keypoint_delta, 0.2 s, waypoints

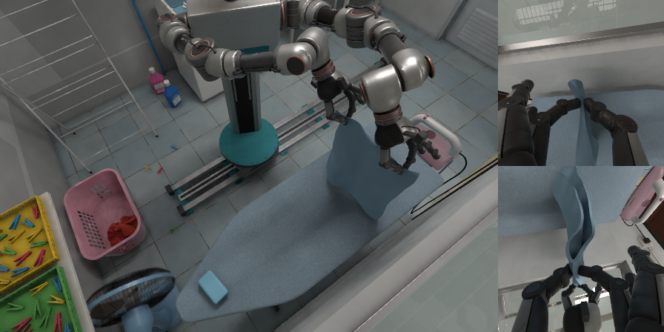R 250 661 513, 52 74 -42, 76 -17 63, 0, tips 0 -16 144, 23 77 145, 0 1 139, -23 78 145. L 363 661 340, 41 76 -50, -87 17 -45, 1, tips 0 12 143, 23 -78 145, 0 -7 142, -23 -77 145. Base. Camera 1913, -6 88 47, 100 7 0

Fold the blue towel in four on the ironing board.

R500500501503499502497501496t500529484i500501499m500472482r500502499 L501499500502499502494501498t500474485i500500499m500532479r500500500 B500500500
